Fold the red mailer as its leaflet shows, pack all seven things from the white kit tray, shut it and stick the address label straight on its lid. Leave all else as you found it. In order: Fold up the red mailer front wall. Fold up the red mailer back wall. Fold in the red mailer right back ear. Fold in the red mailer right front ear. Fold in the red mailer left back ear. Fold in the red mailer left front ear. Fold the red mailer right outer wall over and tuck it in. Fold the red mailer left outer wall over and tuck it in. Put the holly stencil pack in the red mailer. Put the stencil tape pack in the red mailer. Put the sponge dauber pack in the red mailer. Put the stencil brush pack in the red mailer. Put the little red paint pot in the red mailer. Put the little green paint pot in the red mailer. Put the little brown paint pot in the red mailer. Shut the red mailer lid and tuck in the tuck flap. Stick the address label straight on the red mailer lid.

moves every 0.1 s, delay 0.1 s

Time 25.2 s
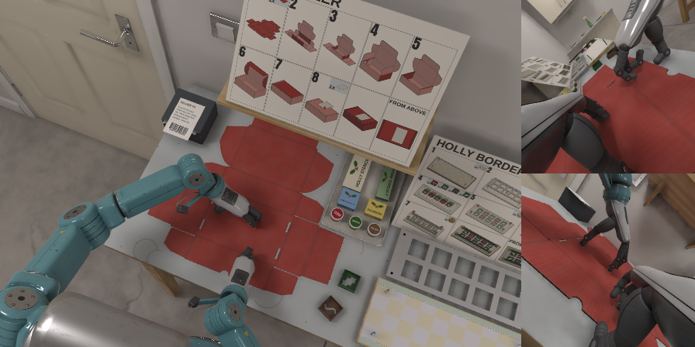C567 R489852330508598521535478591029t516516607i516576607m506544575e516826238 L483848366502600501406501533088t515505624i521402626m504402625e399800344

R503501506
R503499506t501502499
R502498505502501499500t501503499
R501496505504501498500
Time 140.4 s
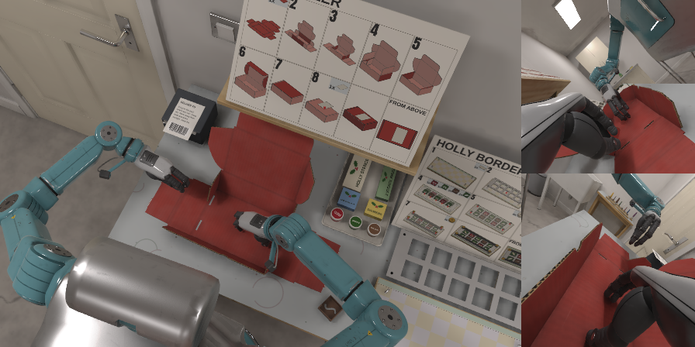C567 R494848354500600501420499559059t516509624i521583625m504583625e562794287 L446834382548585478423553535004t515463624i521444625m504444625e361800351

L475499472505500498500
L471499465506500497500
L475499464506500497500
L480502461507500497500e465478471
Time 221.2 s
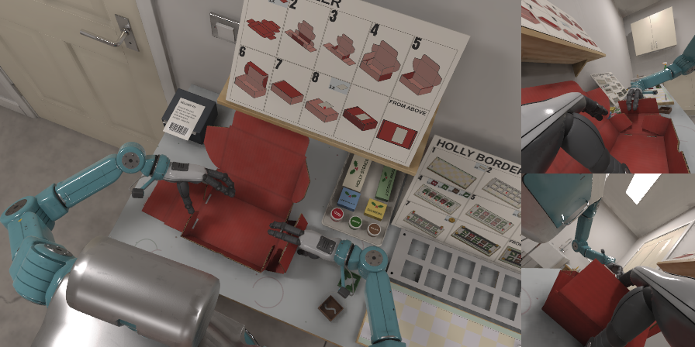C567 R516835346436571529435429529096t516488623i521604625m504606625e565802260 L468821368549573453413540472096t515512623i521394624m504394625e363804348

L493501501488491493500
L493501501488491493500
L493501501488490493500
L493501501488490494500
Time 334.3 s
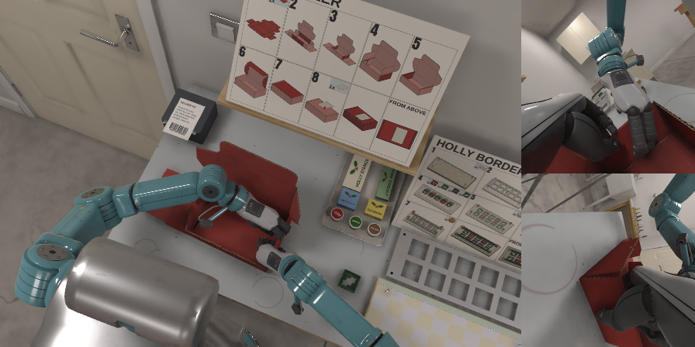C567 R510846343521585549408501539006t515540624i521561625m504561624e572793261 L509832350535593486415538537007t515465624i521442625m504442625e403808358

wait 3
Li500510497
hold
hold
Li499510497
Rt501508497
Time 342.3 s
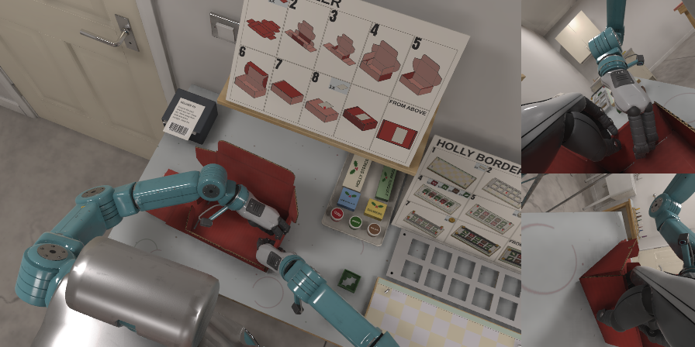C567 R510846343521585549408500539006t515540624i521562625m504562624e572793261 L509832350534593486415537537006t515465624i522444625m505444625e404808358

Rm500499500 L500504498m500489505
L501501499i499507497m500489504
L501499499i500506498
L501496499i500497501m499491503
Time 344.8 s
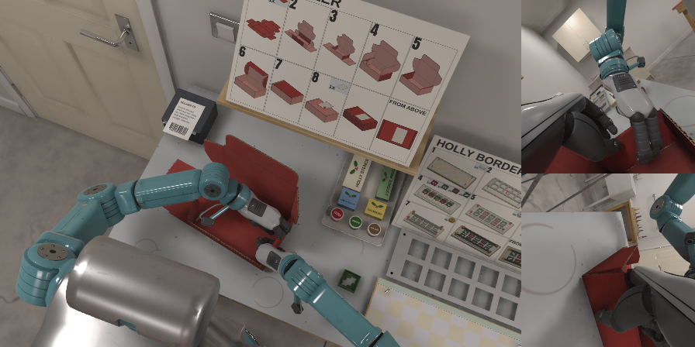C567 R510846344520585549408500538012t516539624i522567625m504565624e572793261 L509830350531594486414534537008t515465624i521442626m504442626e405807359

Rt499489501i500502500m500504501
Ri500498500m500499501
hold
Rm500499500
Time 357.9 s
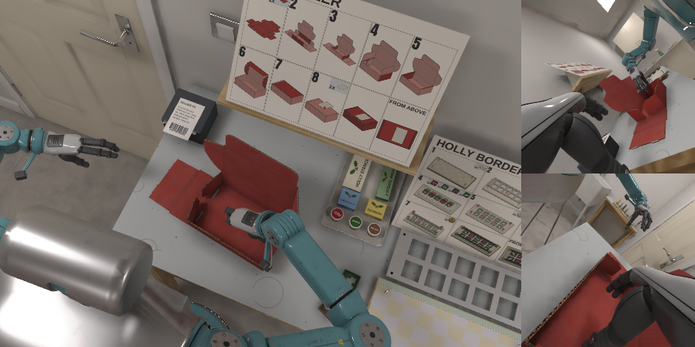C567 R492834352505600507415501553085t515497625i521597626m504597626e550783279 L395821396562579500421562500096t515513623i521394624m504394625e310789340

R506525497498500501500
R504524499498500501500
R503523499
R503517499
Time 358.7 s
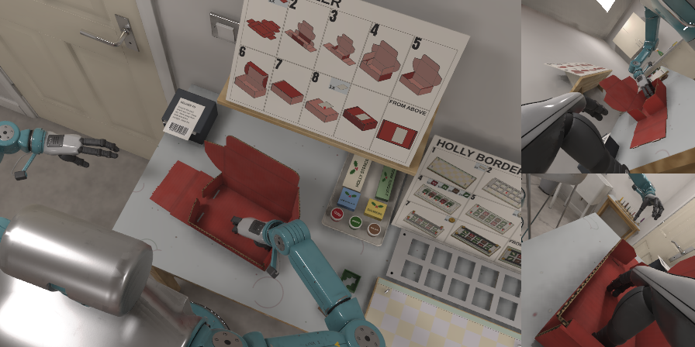C567 R495848351504600505415500553088t515495625i521598626m504598625e548788277 L395820396562579500421562500096t515513623i521394624m504394625e310789340

R501507499
hold
hold
Rt501500499m500502501
Ri500501500
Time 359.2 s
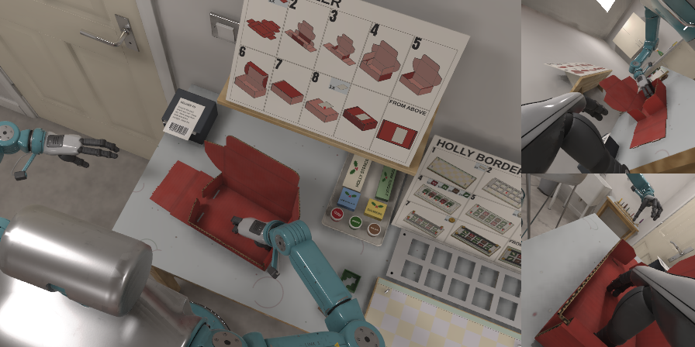C567 R495849351502600505415499553088t515495625i521598626m504598625e548788276 L395821396562579500421562500096t515513623i521394624m504394625e310789340

hold
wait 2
Ri500500499
Rm500503501
hold
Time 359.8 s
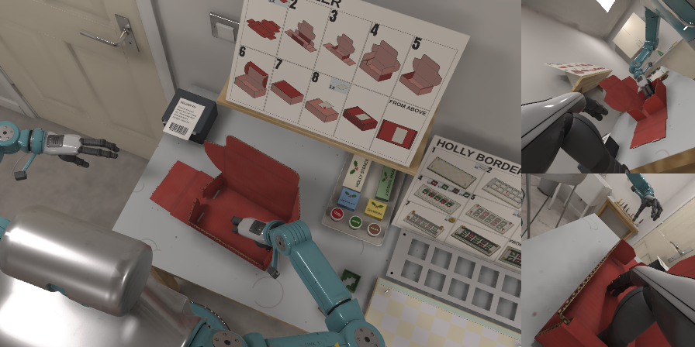C567 R495849351502600506415499553089t515495624i521599626m504598625e548788276 L395820396562579500421562500096t515513623i521394624m504394625e310789340

Rm500503502
Rt501500501i500500501
Rm499504502
R500507499
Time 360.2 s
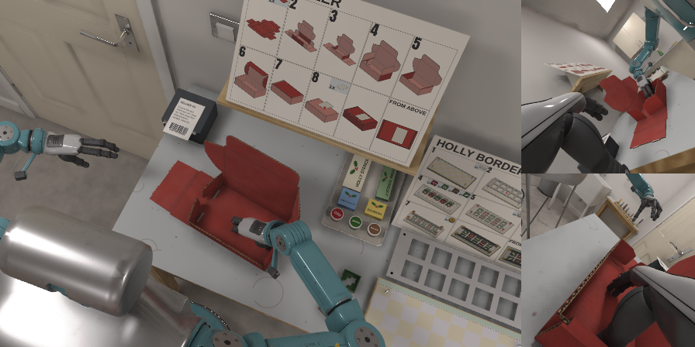C567 R495849351502600506415499553089t515495624i521599625m505598625e548788276 L395820396562579500421562500096t515513623i521394624m504394625e310789340

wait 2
Rm499503500
Rt500504501i500498501m499500500
Rt500509502i500495501m500498500
Rt500510501i500494501
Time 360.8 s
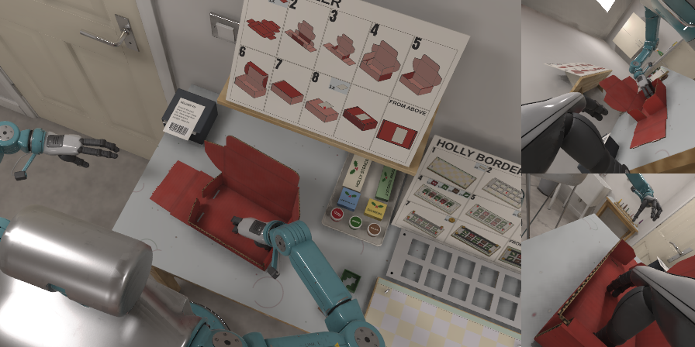C567 R495849351502600506415499553088t515495625i521598626m504597625e548788276 L395820396562579500421562500096t515513623i521394624m504394625e310789340

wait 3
Rt500504500i500497500m500499500
Rt500502500i500498500m500500501
Rt500501500i500499500m500501500
Rt501500500
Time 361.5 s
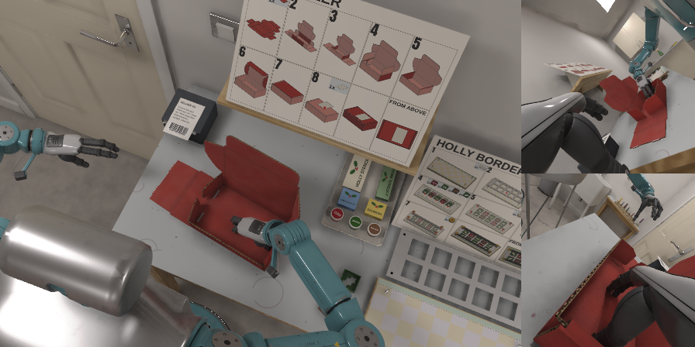C567 R494849351503600505415500553084t515498625i521597626m504597625e548788277 L395820396562579500421562500096t515513623i521394624m504394625e310789340

Ri500499500
Rt500499500i500500499
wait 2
Rt500499500i500500501
hold
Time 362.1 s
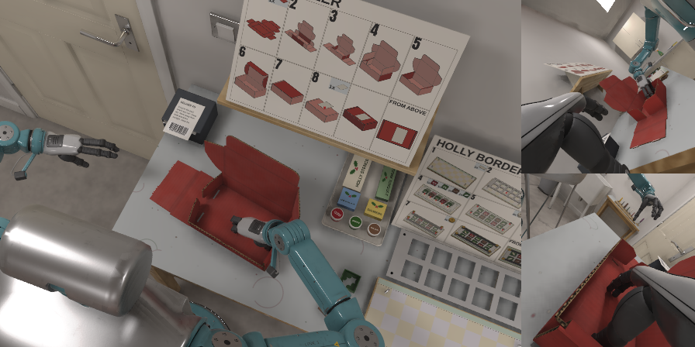C567 R494849351503600505415500553084t515498625i521598625m504597624e548788277 L395820396562579500421562500096t515513623i521394624m504394625e310789340

Rt500498500
Rm500501501
hold
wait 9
L495509503500500499500
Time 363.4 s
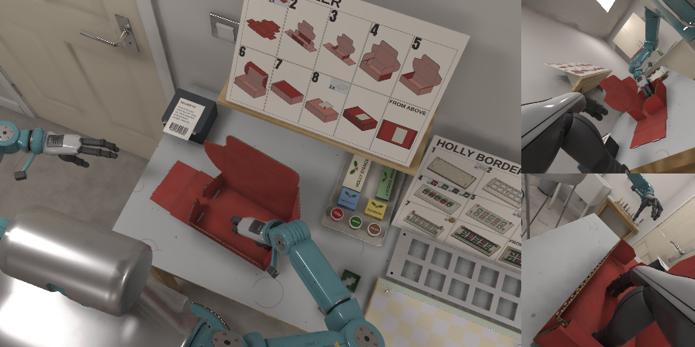C567 R494849351503600505415499553085t515497625i521597626m504597625e548788277 L395820396562579500421562500096t515513623i521394624m504394625e310789340

R499507499 L490517506500500498500
R496507500 L489521507500500498500
R493507500 L489521506500501498500
R490507501498499499500i500502499 L490522505
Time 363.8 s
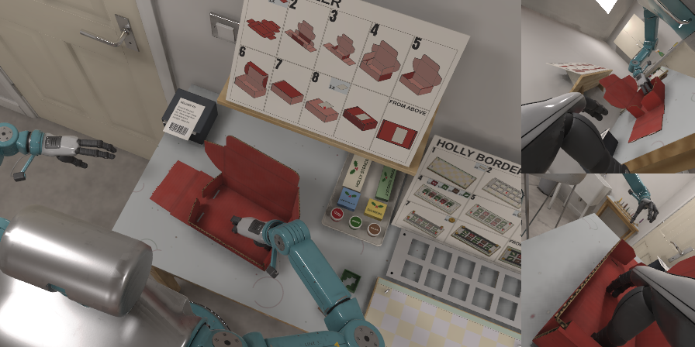C567 R494849352503600506415499553084t515496625i521596626m504596625e548788277 L392826398563577500423563500096t515513623i521394624m504394625e312793340

R487507502498498499500 L491522504500500498500
R485507502498498498500 L492522504500500498500
R484506502 L494522503e508509503
R483506502498498498500 L496522502500501499500
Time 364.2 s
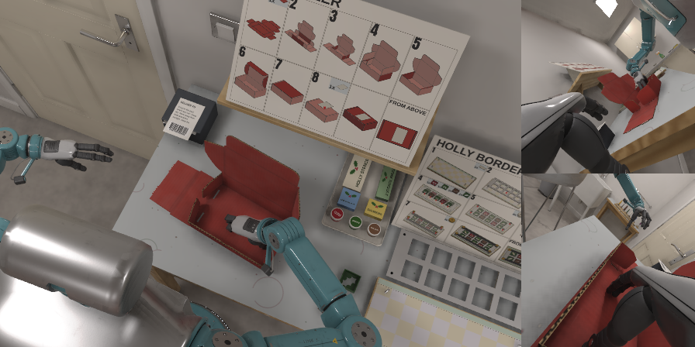C567 R490849353502600506414499551086t514495625i520594626m504598626e547790279 L388835399566575500425566501096t515513623i521394624m504394625e316798339

R482506503 L498522501500500498500
R482506503499498499500 L499522501
R482506503499497499500t501501500 L499522500500500499500
R483506503 L500522499
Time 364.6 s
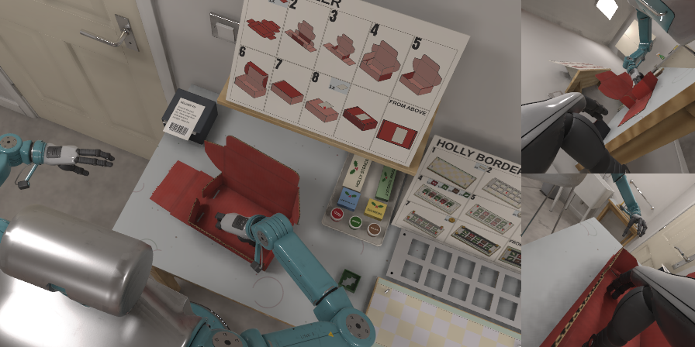C567 R483849355502600506413499550085t514494624i521598625m504592625e544792283 L387844399568574500426568501096t515513623i521394624m504394625e320803340

R483506503498498499500 L500523498500501499500
R485506502498498499500 L501523498
R486506502 L501523498500500499500e510507504
R488506501 L501523497
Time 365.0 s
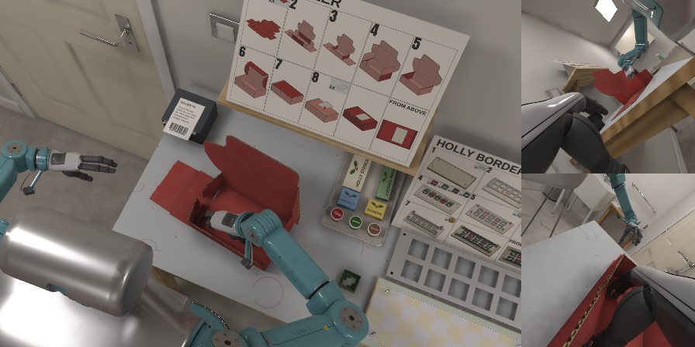C567 R477849356502600506412499548086t515494624i521598625m504592625e541794288 L387853399569572499428569502096t515513623i521394624m504394625e326807341

R490506501498499499500 L502523496500500499500
R493506500 L504524495
R495506500 L505523496500500499500
L503514497
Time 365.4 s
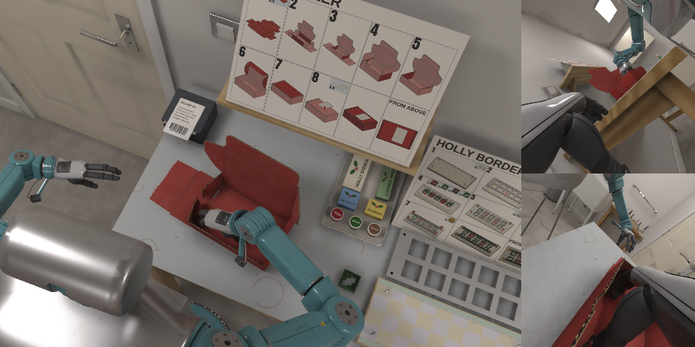C567 R473849357502600506412499547085t515494624i521598625m504591625e540796290 L389863397570571499429570502096t515513623i521394624m504394625e331811343

L501505499
hold
hold
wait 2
L499501501
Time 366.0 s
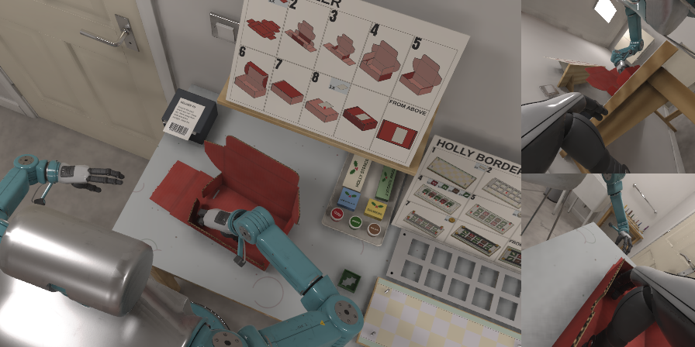C567 R473849357502600506412499547085t515494624i521598625m504591625e539796290 L389867396571571499429571502096t515513623i521394624m504394625e333812343

L499501502
hold
L500500501
hold
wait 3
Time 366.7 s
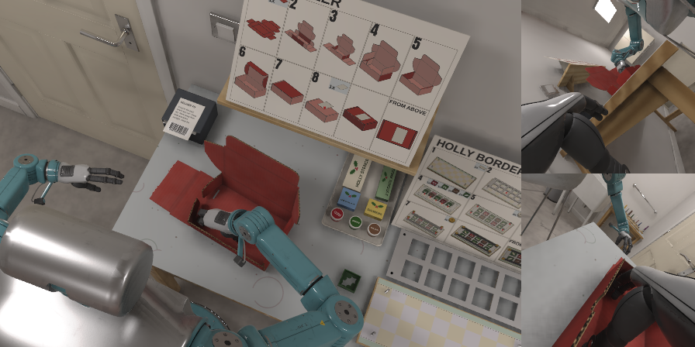C567 R473849357502600506412499547085t515494624i521598625m504591625e539796290 L389867396571571499429571502096t515513623i521394624m504394625e333812344

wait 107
R503491498t500504500i500498500m500504500
R507476497499499498500t501514502i500492501m500501501
R513465498501500498500t501528501i500482502m500491500e514480498
R517465495502502499500t502542496i500473500m500485499
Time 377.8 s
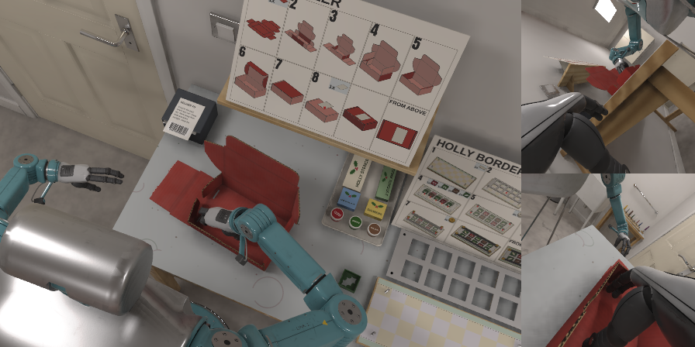C567 R475842357503600506411500546075t515502625i521593626m504593625e541794290 L389867397571571499429571502096t515513623i521394624m504394625e333812344

R522468494503503498500t500495499i500501499m500497500
R526471493504503498500t499487499i500505498m500497500
R528478491504503498500t499487500i500503499m500496501
R530487488504503498500i500497499m500495500
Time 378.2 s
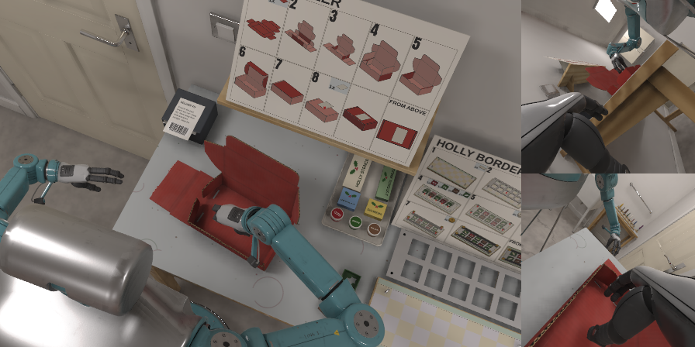C567 R485829354506599511413500550058t515511625i521584625m504585625e548785285 L389867397571571499429571502096t515513623i521394624m504394625e333812344

R533494486504502498500t500504500i500495500m500495500
R536499483504501498500t500502500i500498500m500498500
R536500483504500498500t501518497i500489499m500494499
R533502484503500497500t500501500i500498500m500498500
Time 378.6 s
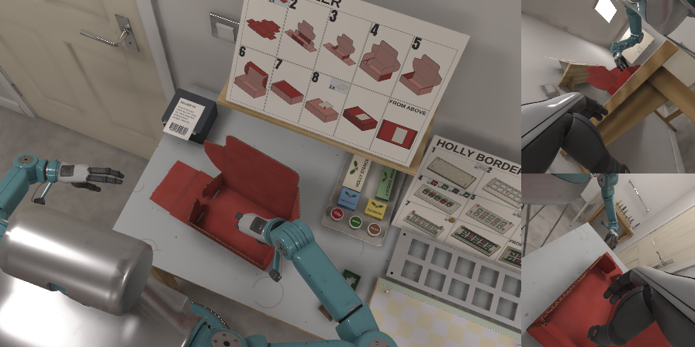C567 R499827348509598517415499552049t515515625i521579625m504579625e553778271 L389867397571571499429571502096t515513623i521394624m504394625e333812344

R525511488503500497500t500507499i500495499m500496499
R518521492503500498500t499494501i500503501m500500501
R510530496
R505533499
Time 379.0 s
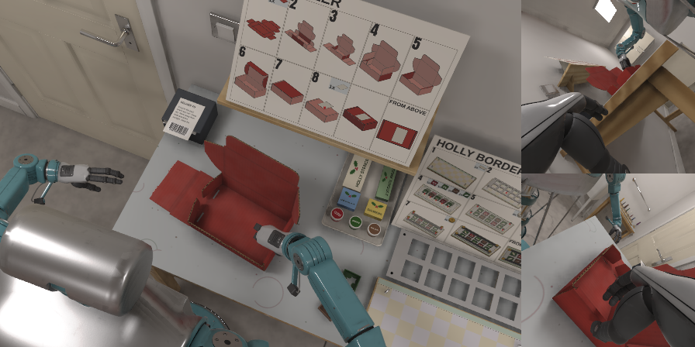C567 R509832344512597521415500552040t515520624i521575625m504576625e554773260 L389867396571571499429571502096t515513623i521394624m504394625e333812344

R501523501
hold
hold
hold
R500500500
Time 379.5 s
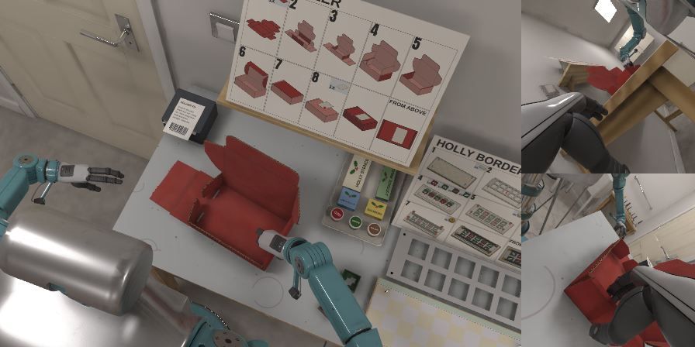C567 R510840344512597521415500552044t515518624i521577626m504576626e553776260 L389867396571571499429571502096t515513623i521394624m504394625e333812344

hold
R500500501
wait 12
Rt500505500i500494500m500495500
Rt500506500m500494500
Ri500494500m500494500
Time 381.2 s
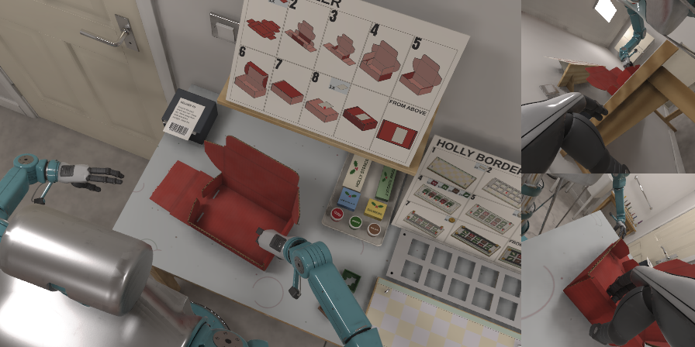C567 R510840344512597521415500552042t515518624i521575626m504575626e553776260 L389867397571571499429571502096t515513623i521394624m504394625e333812344

Rt500505500i500494500m500494500
Rt500504500i500494500m500494500
Rt500504500i500493500m500494500
Rt500504500i500493500m500494500
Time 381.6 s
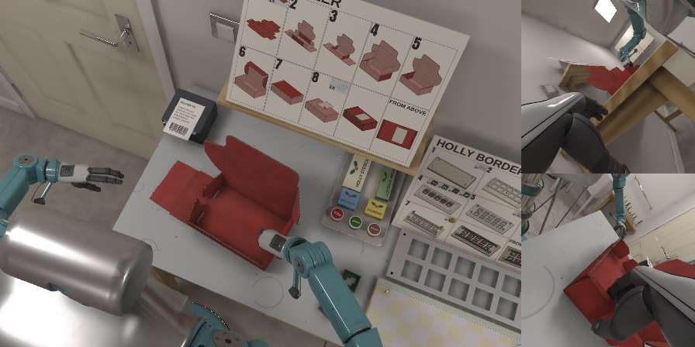C567 R510840344512597521415500552027t515525624i521567626m504567626e553776260 L389867397571571499429571502096t515513623i521394624m504394625e333812344

Rt500505500i500493500m500494500
Rt500505500i500493500m500494500
Rt500505500i500493500m500494500
Rt500505500i500496499m500494499
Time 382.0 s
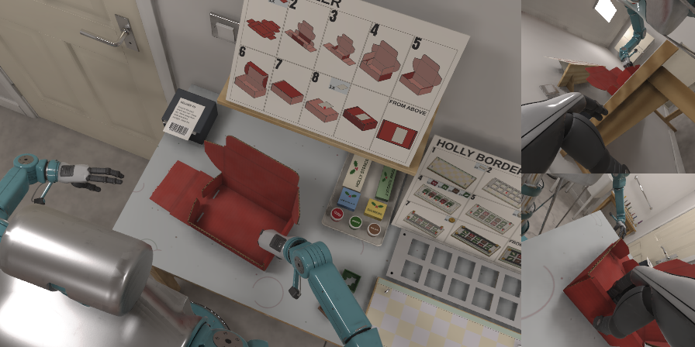C567 R510840344512597521415500552014t515530625i521559626m504560626e553776260 L389867397571571499429571502096t515513623i521394624m504394625e333812344

Rt500505500i500499499m500493499
Rt500502499i500497499m500499499
Rt500506498i500493499m500498499
R500500500t501511496i500490497m500497497
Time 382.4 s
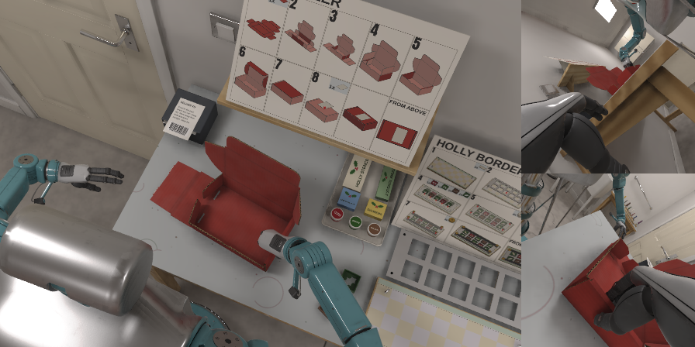C567 R510840344512597521415500552007t515533625i521556625m504555626e553776260 L389867396571571499429571502096t515513623i521394624m504394625e333812344

Rt501514495i499490496m500495497
Rt501513496
Rt501514496i499491497m501496499
hold
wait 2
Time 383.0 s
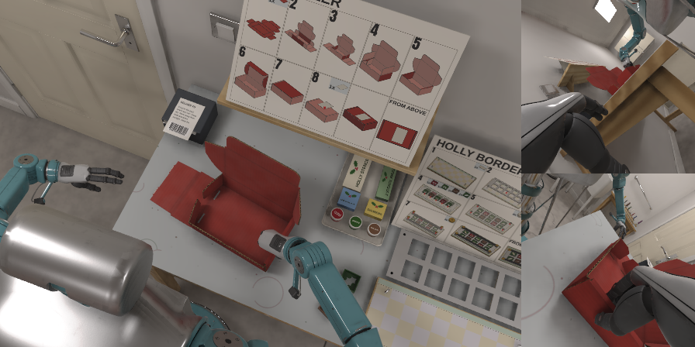C567 R510840344512597521415500552005t515534624i521554626m505554625e553776260 L389867397571571499429571502096t515513623i521394624m504394625e333812344

hold
hold
hold
hold
hold
hold
hold
hold
hold
hold
hold
Rt502513496i499490496
hold
hold
hold
hold
hold
hold
hold
hold
hold
hold
hold
hold
hold
hold
hold
hold
hold
hold
Ri499490496m500497499
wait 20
R498500500
R495500501
R490500503500499500500
R485500505
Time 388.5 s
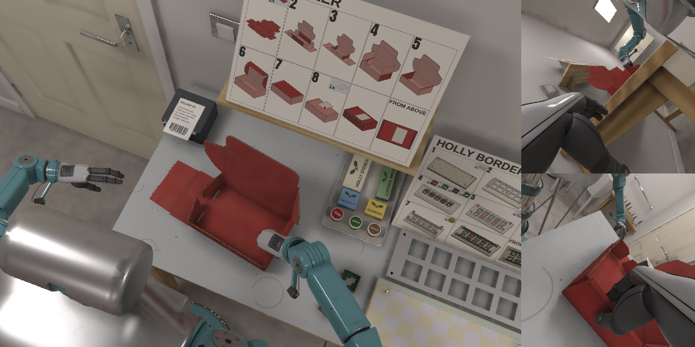C567 R508840344512597521415500552005t515534624i521553626m505554626e553777260 L389867396571571499429571502096t515513623i521394624m504394625e333812344

R481500506500498500500
R479500506500498500500
R477500507500498500500i500489496m500499500
R476500508500498500500e496510518
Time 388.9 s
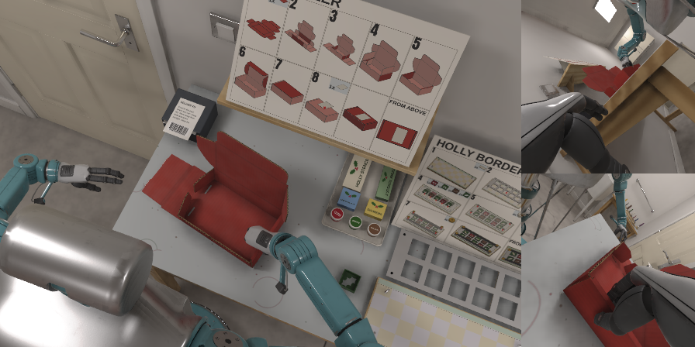C567 R500840347512597521413500550005t516534624i521553626m505554625e552781265 L389867396571571499429571502096t515513623i521394624m504394625e333812344

R476500508500498500500
R477500507500498500500
R480500506
R484500505500499500500
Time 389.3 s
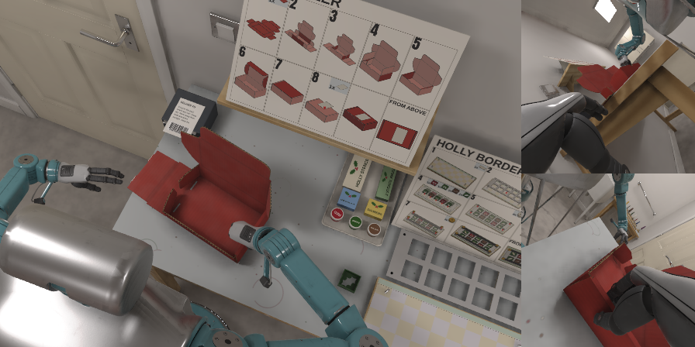C567 R491840350511597521412500547005t517534624i522554626m505554626e550785272 L389867397571571499429571502096t515513623i521394624m504394625e333812344

R489500504500499500500
R493500503
hold
R499500500
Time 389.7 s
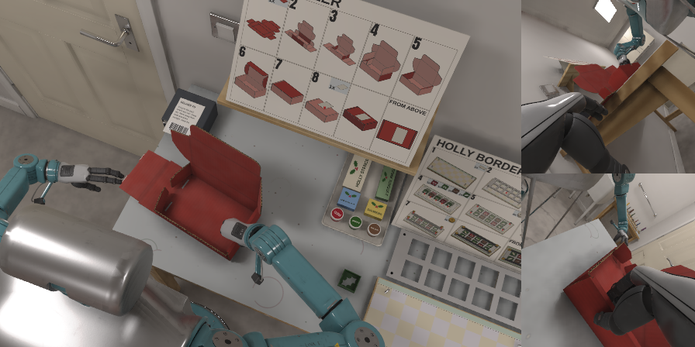C567 R486840351511597522412500547005t517534624i522554626m505554626e548788276 L389867397571571499429571502096t515513623i521394624m504394625e333812344

hold
hold
hold
Rt499513496i498488495
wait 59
Rt498512496
hold
hold
hold
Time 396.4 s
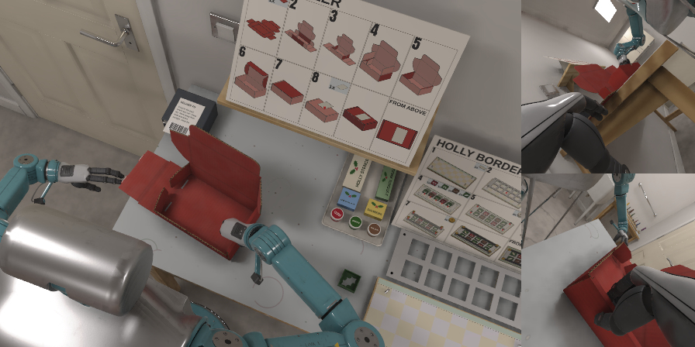C567 R486840351511597522412500547005t516534624i522553626m505554626e548788276 L389867397571571499429571502096t515513623i521394624m504394625e333812344

hold
hold
hold
Rt500513496m499500500
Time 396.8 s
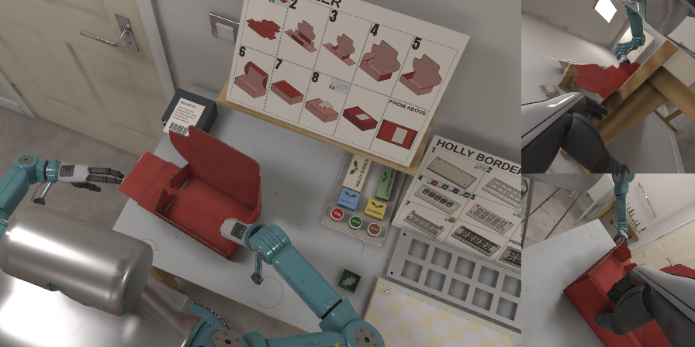C567 R486840351511597522412500547005t515534624i522553626m505554626e548788276 L389867397571571499429571502096t515513623i521394624m504394625e333812344

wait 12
Rt500509498i499492497
Rt500502500i500498500
Rt500499500i500501500m500501500
Rt500499500i500501500m500502500
Rt500498499i500502499m500503500
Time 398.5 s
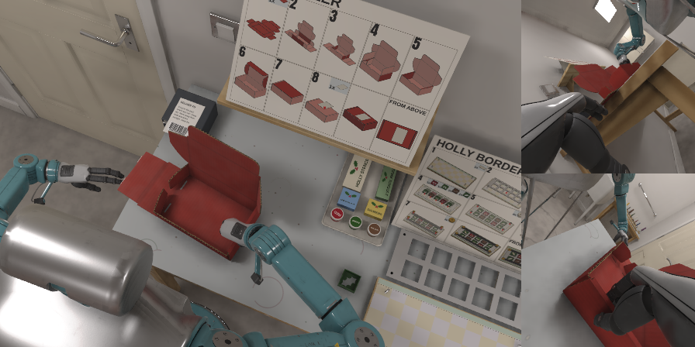C567 R486840351511597522412500547007t515532625i522554627m503554626e548788276 L389867396571571499429571502096t515513623i521394624m504394625e333812344

Rt500498499i500502499m500503500
Rt500494499i500510499m500509499
Rt500489500i500515499m500513499
Rt500486500i500518500m500517500
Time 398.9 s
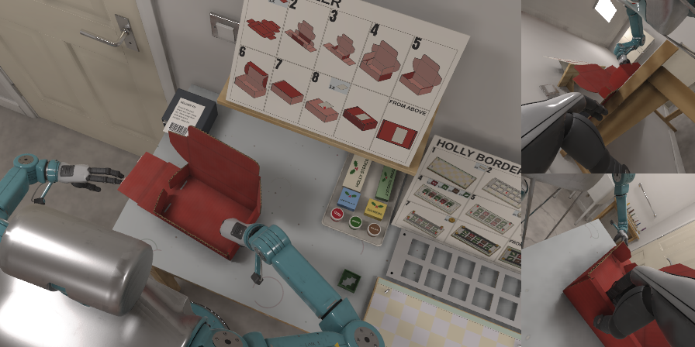C567 R486840351511597522412500547014t515529624i522558625m503559626e548788276 L389867396571571499429571502096t515513623i521394624m504394625e333812344

Rt500484500i500517500m500517500
Rt500490500
Rt500496500m501506500
hold
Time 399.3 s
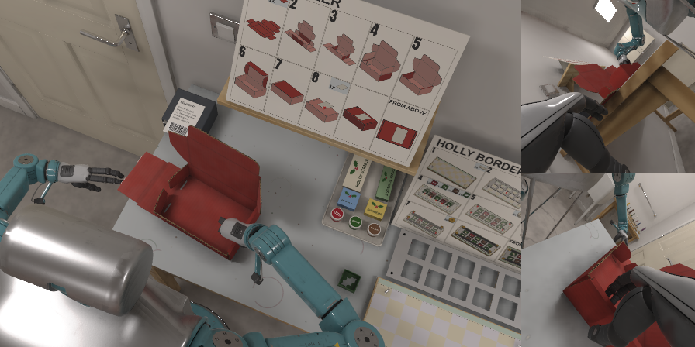C567 R486840351511597522412500547051t515513624i522579625m503579625e548788276 L389867397571571499429571502096t515513623i521394624m504394625e333812344

Rt500501500
R500495500
R500479500
R496466503499501501500
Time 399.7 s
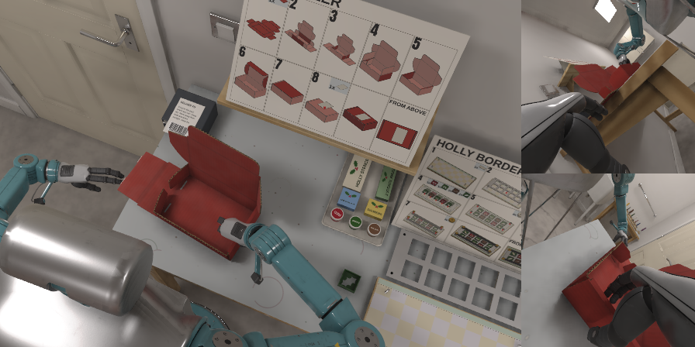C567 R486838351511597522412500547053t515513624i522580625m504581625e548788276 L389867396571571499429571502096t515513623i521394624m504394625e333812344

R485467513495504502500
R473477522492507503500
R467488526493506503500
R466495526495503502500 L501500501
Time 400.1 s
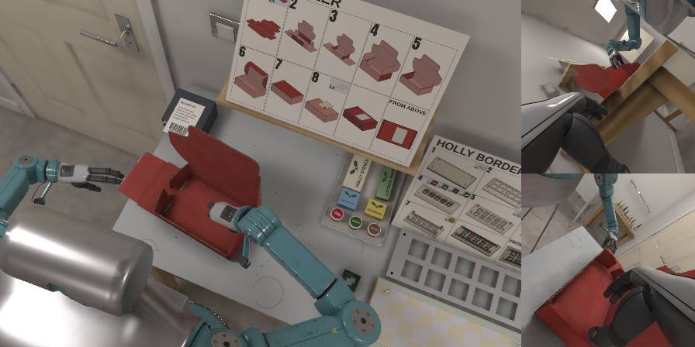C567 R479826357509599514415501552053t515513624i522580625m504581625e546787287 L389867397571571499429571502096t515513623i521394624m504394625e333812344

R465498525496501502500 L504500501500501500500
R465498526496500503500 L508501502
R464499526496500503500 L509501503500502500500
R463500526497500503500 L509501503
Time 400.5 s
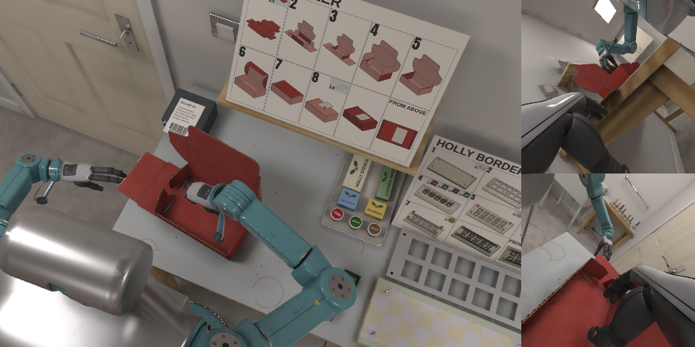C567 R464825368506600507416501554053t515513624i522580625m504581625e536790304 L391867397571571498429571503096t515513623i521394624m504394625e335813345

R462500526497500503500 L509501503500501500500
R463501526497500502500 L509501503500501500500
R463506525497500502500 L509501504500502500500
R467514522498500502500 L510501504
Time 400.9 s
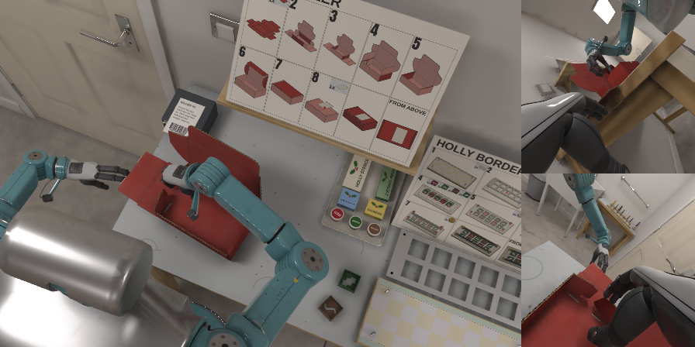C567 R448826378503600501416502553053t515513624i522580625m504581625e522791318 L395867398571571497429571504096t515513623i521394624m504394625e337813347

R480526514e480507508 L510501503500501500500
R492532506 L508500502500501500500
R499521501 L505500501
R500507500
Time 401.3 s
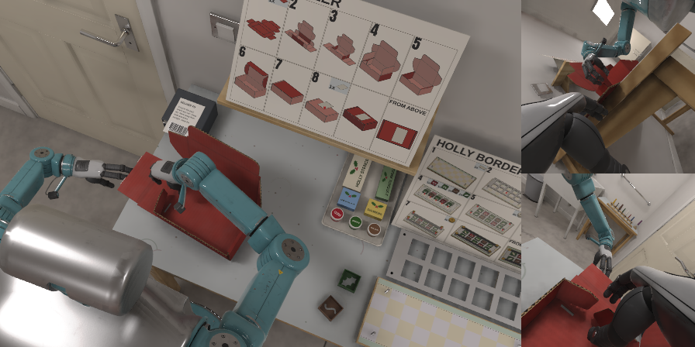C567 R440836383501600499415502553053t515513624i522580625m504581625e512793323 L399868400570571495429571506096t515513623i521394624m504394625e340814349

hold
hold
hold
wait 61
R500508498500499500500
